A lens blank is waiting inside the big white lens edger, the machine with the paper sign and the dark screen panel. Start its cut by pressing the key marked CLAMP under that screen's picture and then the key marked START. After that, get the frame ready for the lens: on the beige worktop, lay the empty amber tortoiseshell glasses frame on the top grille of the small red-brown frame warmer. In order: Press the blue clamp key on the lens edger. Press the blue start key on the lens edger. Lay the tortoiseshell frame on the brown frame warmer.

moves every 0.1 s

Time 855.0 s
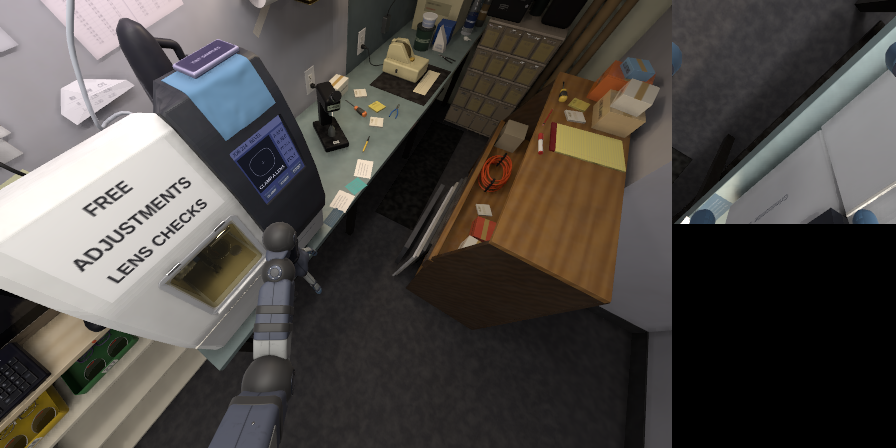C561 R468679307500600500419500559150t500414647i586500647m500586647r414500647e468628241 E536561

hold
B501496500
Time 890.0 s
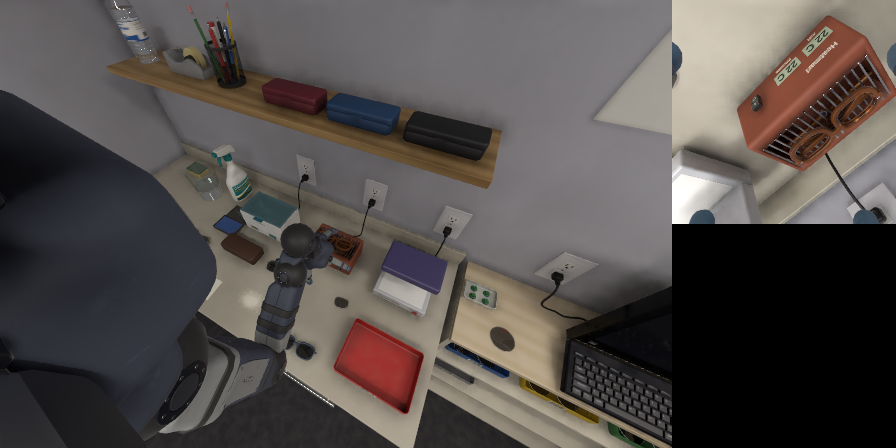C551 R488659345514591539544459580150t500414647i586500647m500586647r414500647e460643272 E622552

hold
hold
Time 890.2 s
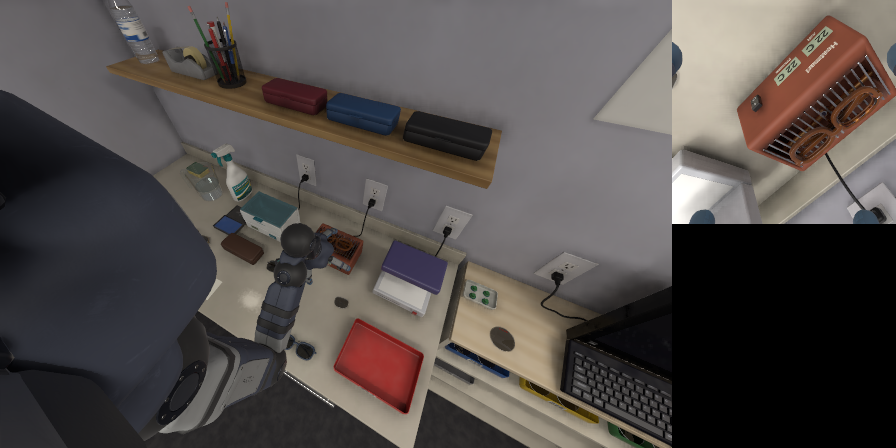C551 R488659345514591539544459580150t500414647i586500647m500586647r414500647e460643272 E622552

hold
hold
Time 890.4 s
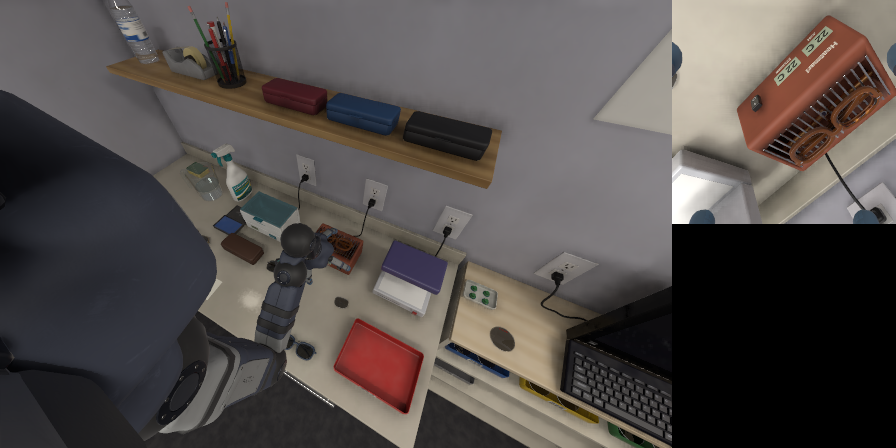C551 R488659345514591539544459580150t500414647i586500647m500586647r414500647e460643272 E622552

hold
hold
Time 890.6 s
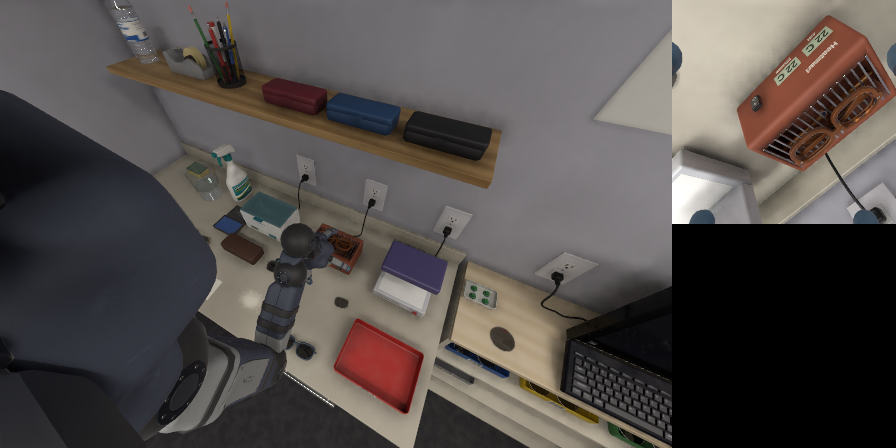C551 R488659345514591539544459580150t500414647i586500647m500586647r414500647e460643272 E622552

done
